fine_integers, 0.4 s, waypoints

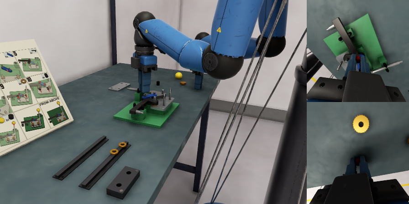R 305 -335 13, 0 0 -100, 0 -100 0, 14. L 407 57 102, -1 0 -100, 82 -58 -1, 14. Base. Camera 36 795 379, 38 -85 -37, -91 -42 3
30467,-33483,1348,31393,-73,33,1353,40674,5745,10157,-27831,-14422,55,1356,0,0,0

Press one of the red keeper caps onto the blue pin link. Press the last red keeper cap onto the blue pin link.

30433,-33462,1379,31395,-75,40,25,41053,3992,9739,-27874,-14449,75,0,-13,-1,-1
